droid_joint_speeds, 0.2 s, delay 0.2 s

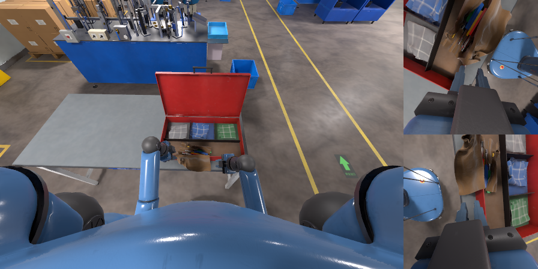R joints -8 -22 129 20 -84 -86, 363 -96 938, 32 40 -86, 93 4 36, 18. L joints -1 -9 125 13 -103 -72, 408 162 952, 21 -23 -95, -96 -24 -15, 28. Torso joints 759. Base. Head 0 58. Camera 99 0 1671, 53 0 -85, 0 -100 0

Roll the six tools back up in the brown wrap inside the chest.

[0.26, 0.49, -0.39, 0.18, -0.44, -0.05, 0.86, 0.13, 0.34, -0.37, 0.09, -0.06, -0.39, 0.66, 0.000, 0.000, 0.000, 0.00, 0.00, 0.00]
